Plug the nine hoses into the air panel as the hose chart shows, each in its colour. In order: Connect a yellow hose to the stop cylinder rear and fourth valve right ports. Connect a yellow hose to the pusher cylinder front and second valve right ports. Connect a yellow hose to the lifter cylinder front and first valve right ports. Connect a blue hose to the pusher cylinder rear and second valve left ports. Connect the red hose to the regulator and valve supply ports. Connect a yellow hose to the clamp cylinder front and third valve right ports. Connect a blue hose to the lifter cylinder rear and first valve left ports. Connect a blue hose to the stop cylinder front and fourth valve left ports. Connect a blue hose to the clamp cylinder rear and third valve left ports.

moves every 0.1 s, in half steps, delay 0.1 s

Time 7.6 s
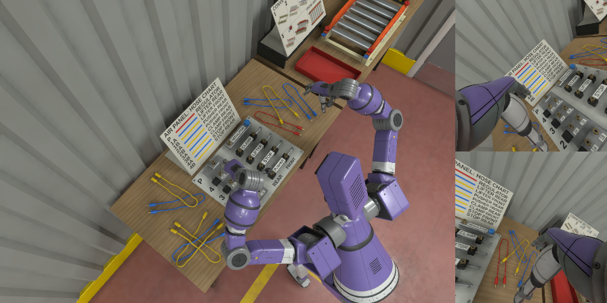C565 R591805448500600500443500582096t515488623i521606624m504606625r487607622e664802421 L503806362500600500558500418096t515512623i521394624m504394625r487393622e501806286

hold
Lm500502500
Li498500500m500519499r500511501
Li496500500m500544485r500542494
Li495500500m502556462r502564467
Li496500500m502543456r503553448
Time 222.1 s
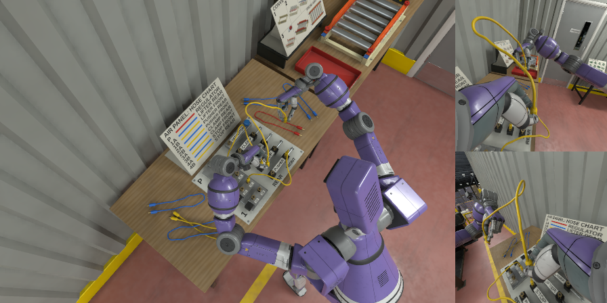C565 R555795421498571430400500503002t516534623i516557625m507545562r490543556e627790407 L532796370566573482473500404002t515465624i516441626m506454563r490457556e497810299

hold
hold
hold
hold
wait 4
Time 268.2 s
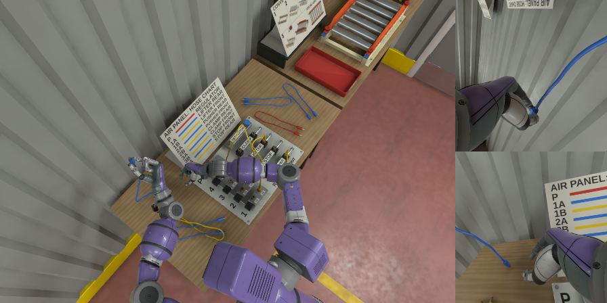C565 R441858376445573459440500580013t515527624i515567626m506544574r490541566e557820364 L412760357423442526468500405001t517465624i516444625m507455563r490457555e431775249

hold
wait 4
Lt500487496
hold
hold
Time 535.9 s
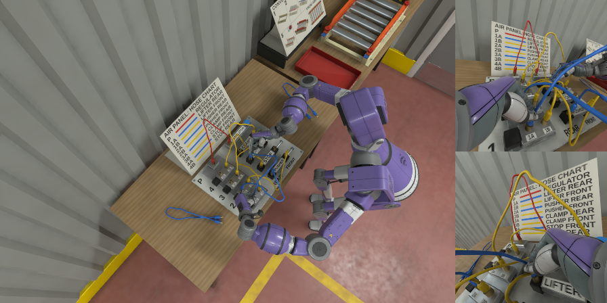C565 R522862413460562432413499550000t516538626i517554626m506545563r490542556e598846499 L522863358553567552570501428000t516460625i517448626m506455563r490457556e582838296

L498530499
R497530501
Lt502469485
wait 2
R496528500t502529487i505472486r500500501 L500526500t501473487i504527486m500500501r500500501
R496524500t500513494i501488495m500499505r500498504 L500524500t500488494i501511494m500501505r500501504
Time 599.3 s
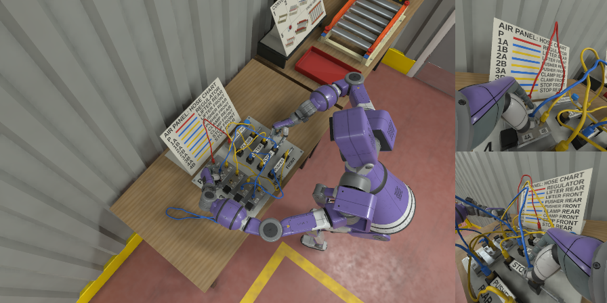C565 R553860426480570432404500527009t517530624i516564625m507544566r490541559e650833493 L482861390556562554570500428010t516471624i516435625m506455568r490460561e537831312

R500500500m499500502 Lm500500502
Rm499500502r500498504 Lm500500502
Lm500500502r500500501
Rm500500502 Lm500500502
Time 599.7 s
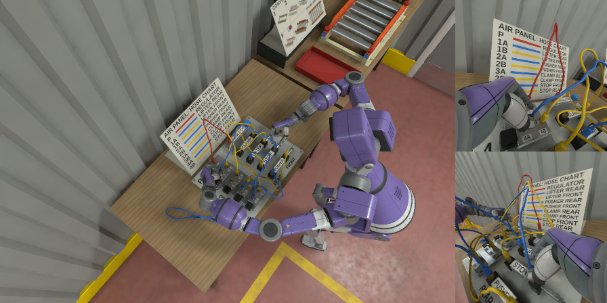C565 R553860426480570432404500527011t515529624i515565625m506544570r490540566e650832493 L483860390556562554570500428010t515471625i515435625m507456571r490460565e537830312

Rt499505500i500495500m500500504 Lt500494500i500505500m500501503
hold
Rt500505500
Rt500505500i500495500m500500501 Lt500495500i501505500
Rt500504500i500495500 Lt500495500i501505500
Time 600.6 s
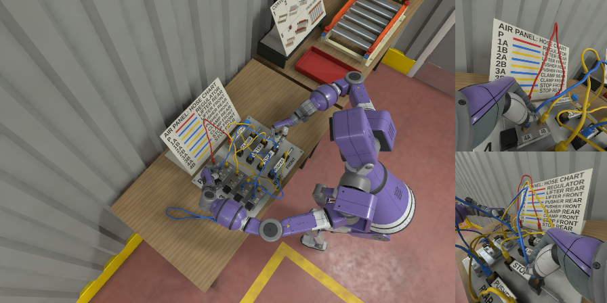C565 R553860426480570432404500527000t515537625i516557626m506544574r490540566e650832493 L482860390556562554570500428000t515462625i516444626m507457574r490460566e537830312

R500502500t500507499i500497499 Lt500491499
Rt500509499 Lt501490497i502509498
Rt500508498i501491498 Lt502479492i504520492m500500498r500500498
Rt502517493i504479492m500500497r500501498 Lt503468487i506532485m500500497r500500497
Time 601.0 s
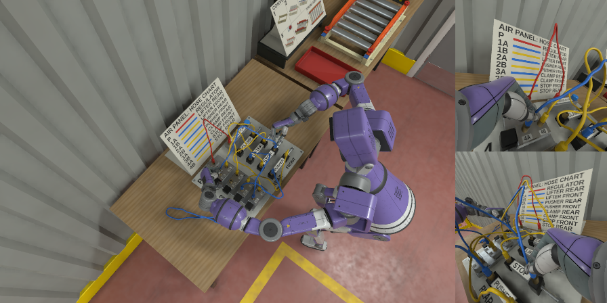C565 R553860426480570432404500527000t515540625i516557627m506544574r490540566e650832493 L482860390556562555570500428000t515461626i516445627m507457574r490460566e537830312

Rt503526487i506468486r500500497 Lt504464484i507534482m500500497
Rt503531485i505466483m500500497 Lm500500497r500500497
Rt501531485m500500497r500500497 Lm500500497r500500497
Rm500500497r500500497 Lm500500497
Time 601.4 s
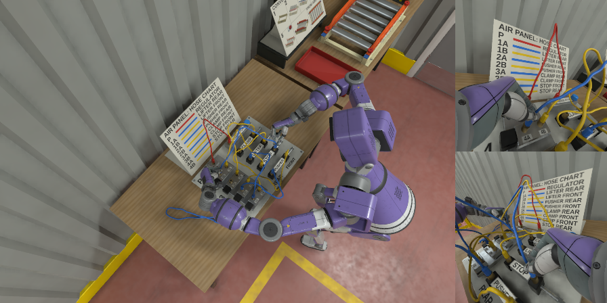C565 R553860426480570432404500527000t516539625i518555627m506544572r490540563e650832493 L482860390556562555570500428000t515461626i516446626m507456571r490460563e537830312

R500504500m500500497 L501506503m500500497r500500497
R500508500m500500497r500500497 L499508502m500500497
R499514502m500500497 L500514500m500500497r500499497
R501518503m500500497r500501497 L500518500m500500497
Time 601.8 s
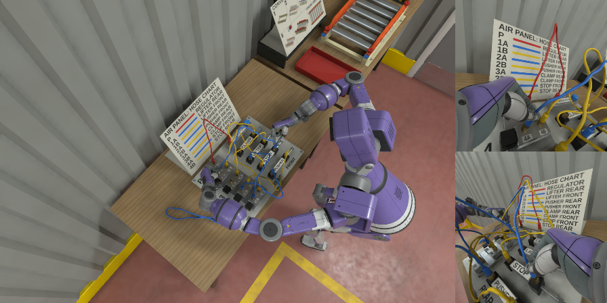C565 R553860426480570431404500527000t515539625i516555627m506544568r490540560e650832493 L482860390556562555570500428000t515461626i516445626m507456567r490460559e537830312

R500522504m500500497 L497522501r500499498
R499526506m500500497r500501498 L496528500m500499498r500499498
R497530505m500501498r500501498 L496532500
R497532505m500501498 L496534498r499499499
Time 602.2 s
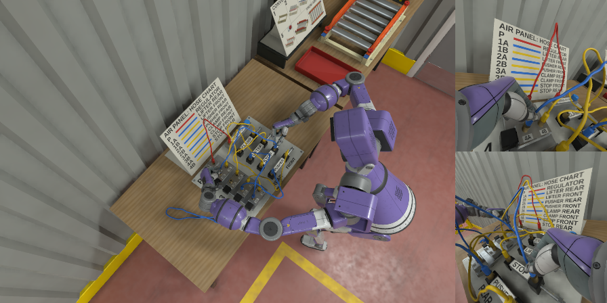C565 R554861426480570431404499527000t515539625i517555627m506544564r490541557e651833493 L482861390556561555570501428000t515461626i517445627m507456564r490459557e537831313

R498534504r500501499 L496538498m500499499r499499500
R498530504r500501500 L496538498
Rr500501500 Lr500499500
hold
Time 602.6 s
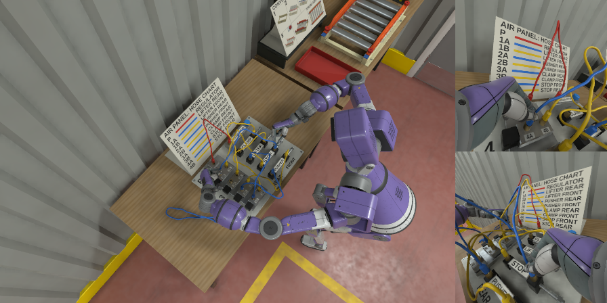C565 R554863426479569431404498527000t516539625i517555627m506545562r490542556e651833492 L482863390556561556570501428000t516461626i517445627m507455563r489457556e537832314

hold
Rt503527487i505471486m500500501 Lt502468487i505531485m500501501r500500501
R496524503t501512494i502486494m500499505r500498504 L500526500t501485494i502514494m500501505r500502504
R497520501t500494498i499505498m500499506r500498508 L500522500t500505498i499495498m500502510r500501505
R499516502t499489499i498512499m500498508r500499507 L499516502498500499500t499513499i498488499m500500508r501503507
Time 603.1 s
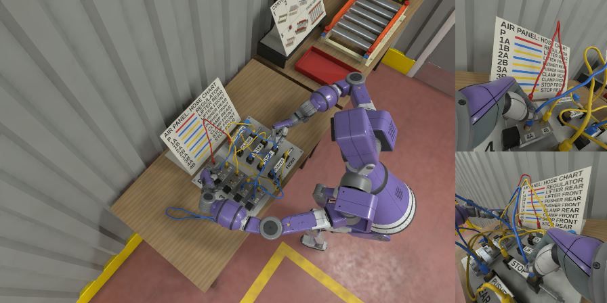C565 R554863427479569431404498527000t516538625i517554626m506545564r490543557e651833492 L482863390556561556570501428000t516461626i517445627m507456564r490457557e537832314

R500508500t498487500i497514499m500499508r500499506 L499510502t498514498i498487498m500500506r501502507
R501498503499500497500t498489501i497515500m500500506r500499504 L500498500t496514499i497487500r500501505
R503484504t499496501i498507500m500500502 L499482497t499505499i499495500
R505480512i500500501m500501501r500500501 L496478494t499500500i500500501m500500501
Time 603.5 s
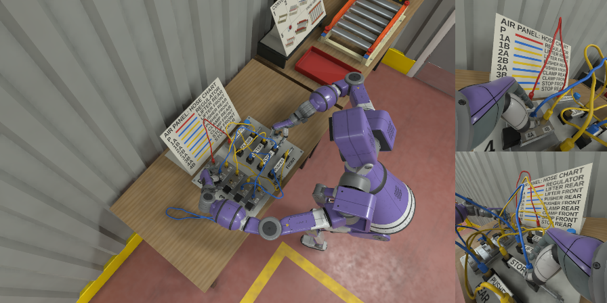C565 R554864427481570431404500527013t515527624i515567625m506543574r490540565e651833493 L481864390557561555570500428014t515474624i515432625m507456573r490460565e537833314

R509474522t500501500 L490474488501500498500t500498501i500502501
R513466533 L487466487
R523452536i500498500 L489452486i500502500
R531438536 L495438484
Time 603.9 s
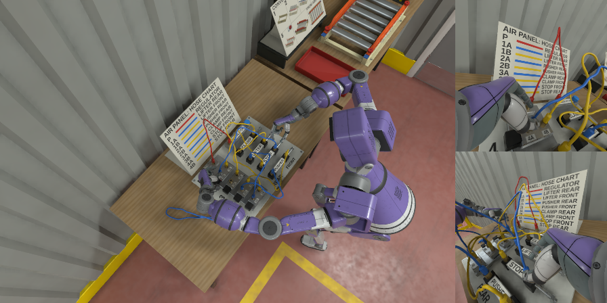C565 R555858431481570431404500527014t515526624i515568626m506544574r490540566e655829493 L480858388557561556570500428015t515474625i515432626m507456574r490460566e536830314

R540424531 L502424483t500499500e495458482
R547412527500500500500 L506412487
R543406521504502500500 L510406489
R534402517508506497500 L511402492
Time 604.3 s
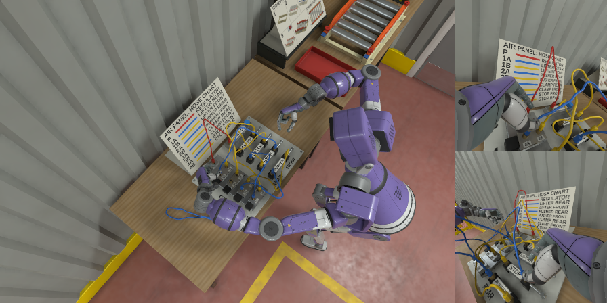C565 R563843438480570431404500528014t515526624i515567626m506544574r490540566e666819493 L480843385557561556570500428014t515473625i515433626m507456574r490460566e536822311

R519398512514510494500 L509400491499500502500
R506392510522512491500 L510394494
R496392504528516489500e395490515 L510394494497500501500e504440502
R489390504529518487500 L512394495496500503500
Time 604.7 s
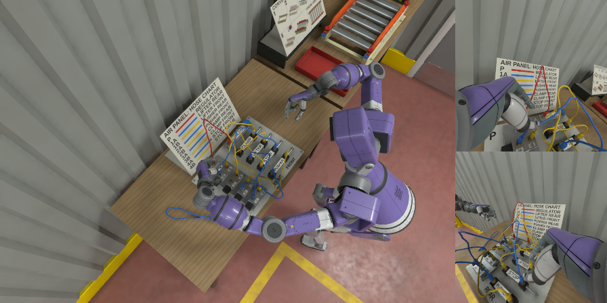C565 R568822441479577440406500534014t515526624i515567626m506544574r490540566e664816493 L482822383556562555570500429013t515473625i515433626m507456574r490460566e536813309

R487402505529518487500 L512406493
R484418505529518486500 L517420493499500502500
R480444508530520484500 L521448490496498503500
R475466510531520482500e430432474 L524470487
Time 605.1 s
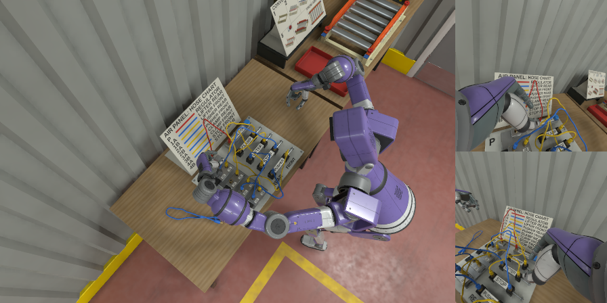C565 R567802443480589460411501546014t515526624i515567626m506544574r490540566e638807493 L485802382555563554570500429013t515473625i515433626m507456574r490460566e537802311

R472484511531520482500e455430473 L527486486499500502500
R473494514529520483500e469434473 L527494486499500502500
R474496516528520480500e472436471 L529498486496498503500
R474498516528520480500e474436467 L529500486
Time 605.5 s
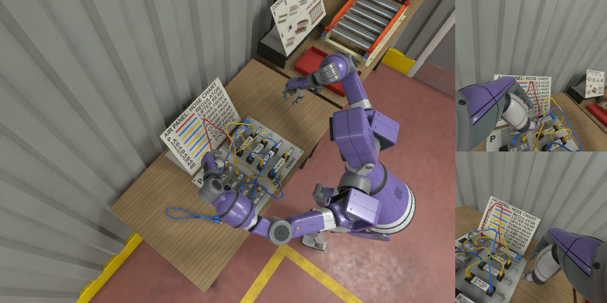C565 R562797446488598482419501558014t515526624i515567626m506544574r490540566e627793488 L490797379553565554571500429013t515473625i515433626m507456574r490460566e539801304

R472498515526520479500e470444465 L528500485497500501500
R472496515526520479500e466448461 L528496485499500502500
R472500515525518477500e468448457 L529498486498500504500
R472500515525518477500e475442452 L529498486
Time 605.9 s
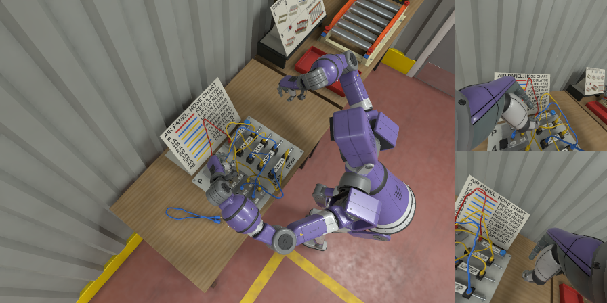C565 R557797450503600501428501569014t515526624i515567626m506544574r490540566e621781481 L496797376552567553571500430013t515473625i515433626m507456574r490460566e541802296

R472498515523518476500e477440446 L528496485497500501500
R474498516521518475500e476444441 L528496485496500503500
R473500518521520475500e469450436 L529496486496500503500
R471500517521518475500e466460434 L528498485497498501500
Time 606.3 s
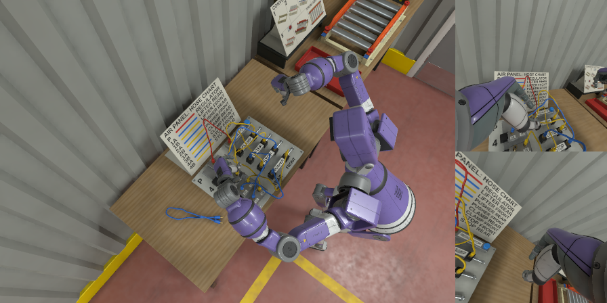C565 R552796454523596516438502579014t515526624i515567626m506544574r490540566e615769469 L502797373550569552572500430013t515473625i515433626m507456574r490460566e544803290

R471500517520518474500e459466429 L528498485497498501500
R471500517518518473500e457474425 L529498486498500504500
R472502520518518473500e450484422 L529496486498500504500
R472502520516518472500e446496420 L527496486
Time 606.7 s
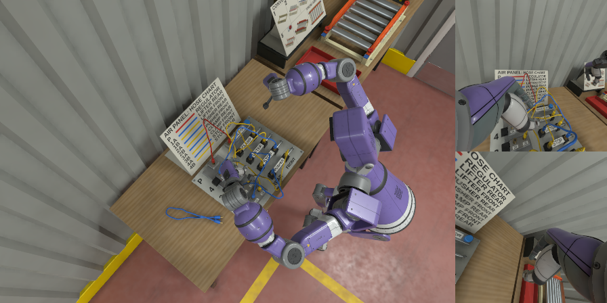C565 R547796459544587524450502587014t515526624i515567626m506544574r490540566e607762455 L508796369548571551573500431013t515473625i515433626m507456574r490460566e548803284

R475502519515518474500e443506421 L524498487497500501500
R477500515514516476500e446518429 L524498487497500501500
R483500512509510482500e459520448 L518498491
R489502508506506487500e471518463 L512498495
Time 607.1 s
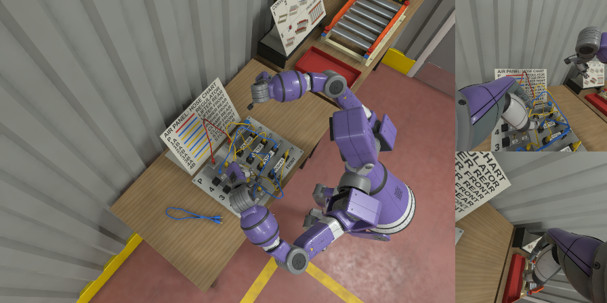C565 R543796463563574525463501593014t515526624i515567626m506544574r490540566e596763439 L513796367547573550573500431013t515473625i515433626m507456574r490460566e551803280

R496500504 L505500498
L503500499499500502500
hold
hold
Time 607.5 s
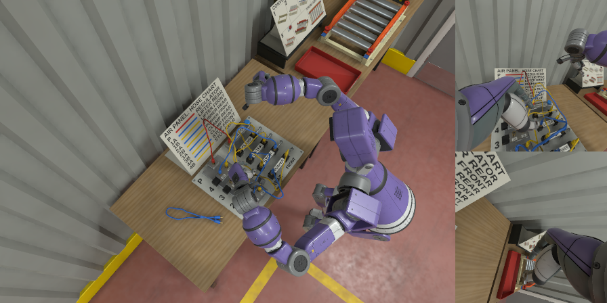C565 R541795464568569525465500594014t515526624i515567626m506544574r490540566e592766434 L515796366547573550573500431013t515473625i515433626m507456574r490460566e552803279

R500500500 L500498500
R501488498e501490498 L500488500e491506509
R503470499e502474496 L502470501e481510520
R503454499502500501500e501462494 L502456501e477504529
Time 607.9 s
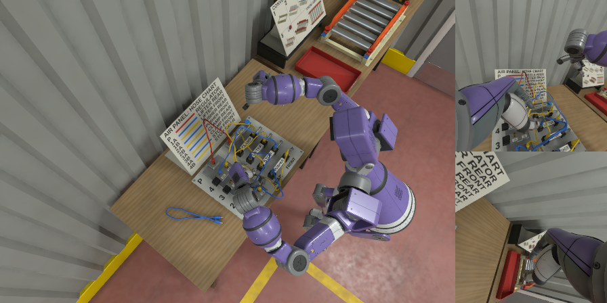C565 R541793463567570525465500594014t515526624i515567626m506544574r490540566e592765434 L515794366546573550573501431013t515473625i515433626m507456574r490460566e551804280

R500448500e500462491 L500448500e477496533
R500448500e498464490 L500448500500500500500e480492537
R498458499e496468494 L500458500e483492534
R497476501e496472498 L497476501e489496528
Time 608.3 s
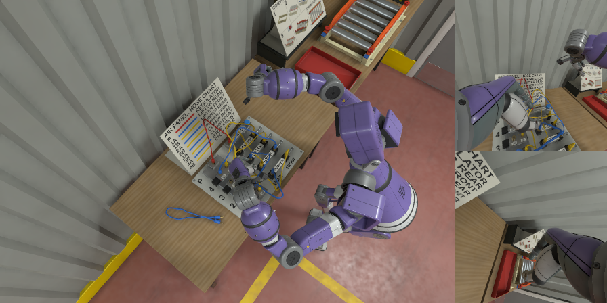C565 R542783463567570525465499594014t515526624i515567626m506544574r490540566e592757432 L515783366546573550573501432013t515473625i515433626m507456574r490460566e546803286

R496496503498500499500e497488501 L497496501498500499500e491508522
hold
hold
hold
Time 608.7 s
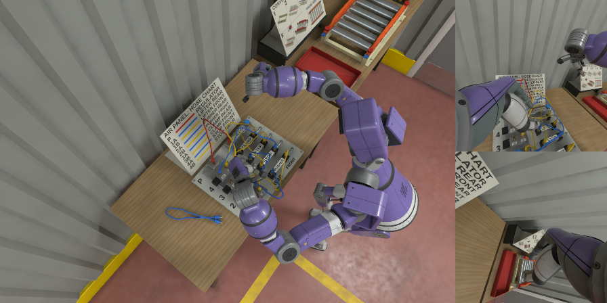C565 R541782464568569525465500594014t515526624i515567626m506544574r490540566e591754432 L515782366546573550573500432013t515473625i515433626m507456574r490460566e545804291

hold
hold
hold
B500502499
B500504498
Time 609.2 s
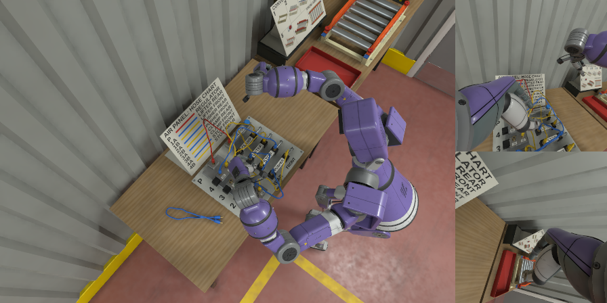C565 R541781464567569525465500594014t515526624i515567626m506544574r490540566e592754432 L515781366546573550573500432013t515473625i515433626m507456574r490460566e544804291

B500506497
L498500499 B500508497
B499509497
B499511496
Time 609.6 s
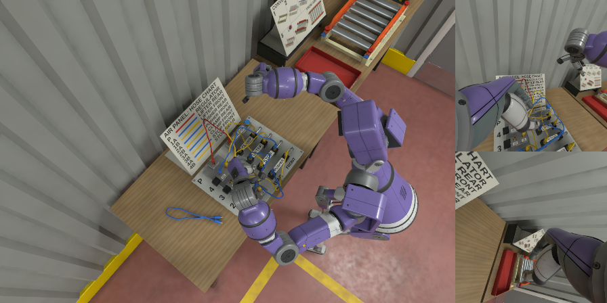C565 R541781462568570524466500594014t515526624i515567626m506544574r490540566e591754430 L514781364547573549572500431013t515473625i515433626m507456574r490460566e543804290

B500512495
B500514495
B500515494
B499517493
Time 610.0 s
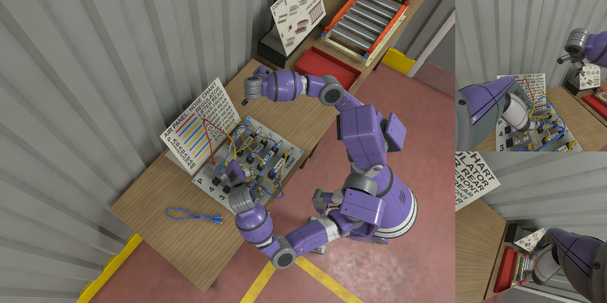C565 R540781459568570523467500594014t515526624i515567626m506544574r490540566e590754426 L512781361547573549572500430013t515473625i515433626m507456574r490460566e540804286

B499518493
B499519493
B500521492
B500523491
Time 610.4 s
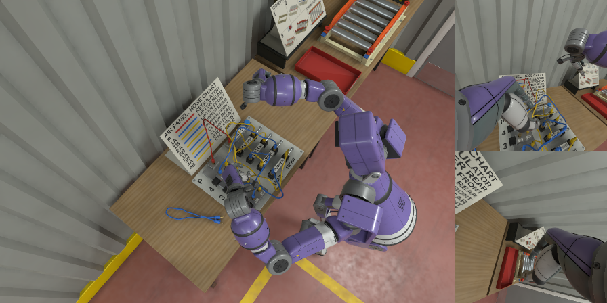C565 R540781454568570522469500595014t515526624i515567626m506544574r490540566e589754420 L509781357548573548570500429013t515473625i515433626m507456574r490460566e536804282

B500524491
B499525490
B499526489
B499527489
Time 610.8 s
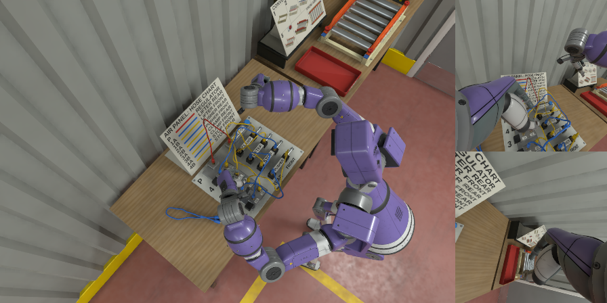C565 R539781447569569520472500596014t515526624i515567626m506544574r490540566e587754413 L505781351550573546568500427013t515473625i515433626m507456574r490460566e530804275

R500500500 B499529489
B499530488
B500531488
B500532487
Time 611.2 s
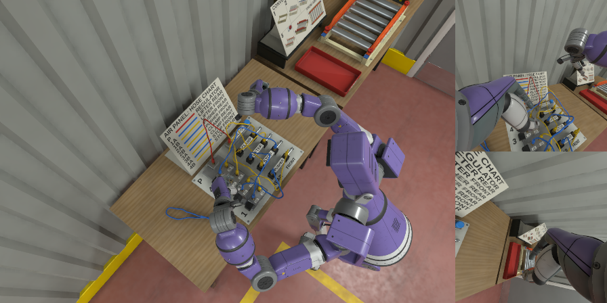C565 R537781439570569518475500597014t515526624i515567626m506544574r490540566e584754403 L500781345551573545565500424013t515473625i515433626m507456574r490460566e523804268

B499533487
B499534486
B499535487
B499536486
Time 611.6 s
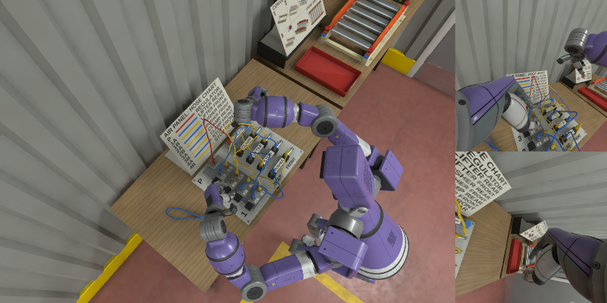C565 R535781430570570515479500598014t515526624i515567626m506544574r490540566e580754393 L495781337553573543562500422013t515473625i515433626m507456574r490460566e514804260

B499537485
B500538485
B499538485
B499540485
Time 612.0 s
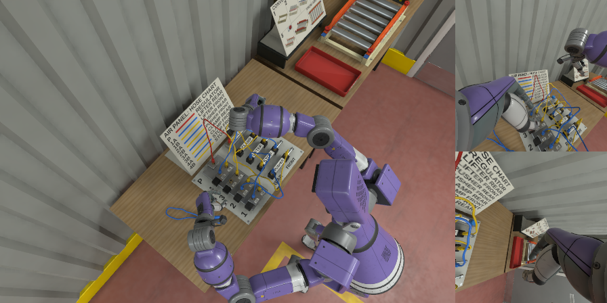C565 R532781421571570512483500599014t515526624i515567626m506544574r490540566e576754382 L488781330555573540559500419013t515473625i515433626m507456574r490460566e504804252

B499540484
B500540484
B499541484
B499540484
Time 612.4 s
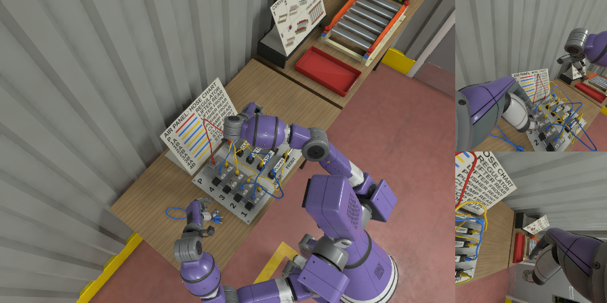C565 R528781410571570508488500599014t515526624i515567626m506544574r490540566e570754369 L480781321557573538555500417013t515473625i515433626m507456574r490460566e492804243

B499541484
B499542483
B499543483
B499543483
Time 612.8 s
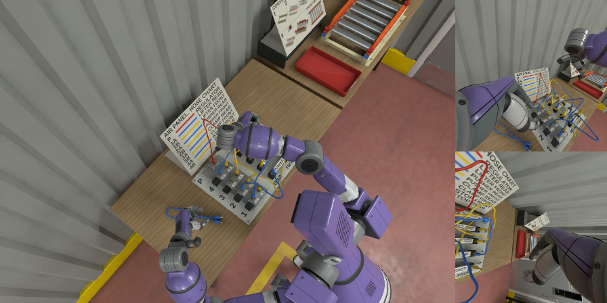C565 R524781400572570505493500600014t515526624i515567626m506544574r490540566e564754357 L471781314558573535551500414013t515473625i515433626m507456574r490460566e480804235

B500543484
B500543483
B499543483
B499543483
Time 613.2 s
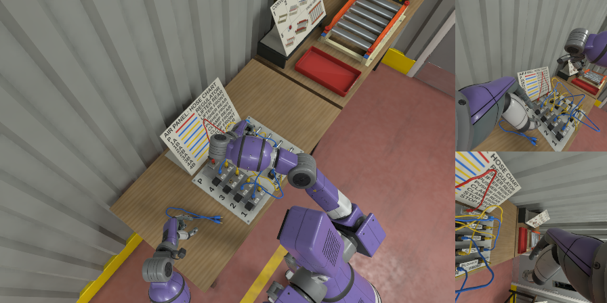C565 R519781390572570501498500600014t515526624i515567626m506544574r490540566e557754345 L462781306560573532547500412013t515473625i515433626m507456574r490460566e467804226

B499542483
B499542483
B499542483
B499542484
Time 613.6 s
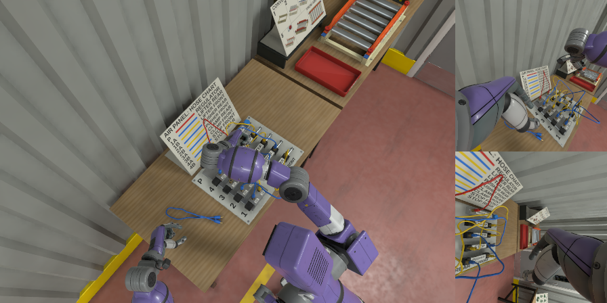C565 R514781380572570498503500600014t515526624i515567626m506544574r490540566e549754333 L453781299562573529542500409013t515473625i515433626m507456574r490460566e454804219

B499542484
B499541484
B500541484
B500539485
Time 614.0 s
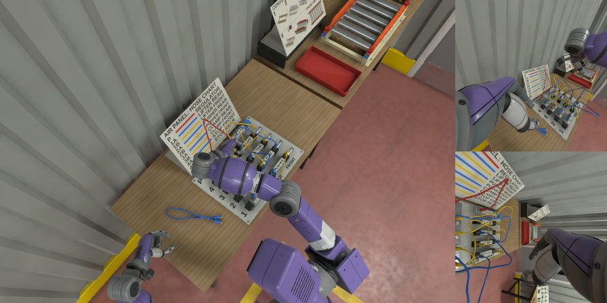C565 R508781369572569495507500600014t515526624i515567626m506544574r490540566e541754321 L443781291563573526538500407013t515473625i515433626m507456574r490460566e440804212

B499540484
B499539484
B499538485
B499537486
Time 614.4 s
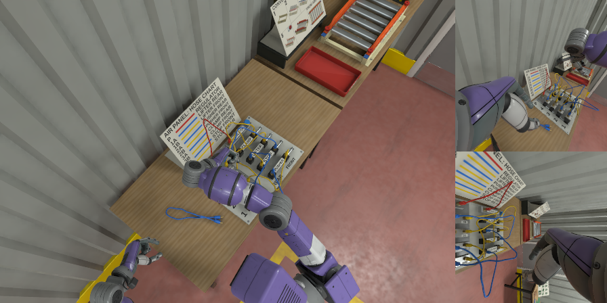C565 R502781360571569491512500599014t515526624i515567626m506544574r490540566e533754310 L434781285564573523534500406013t515473625i515433626m507456574r490460566e427804207

B499536486
B499535486
B499535486
B500533487
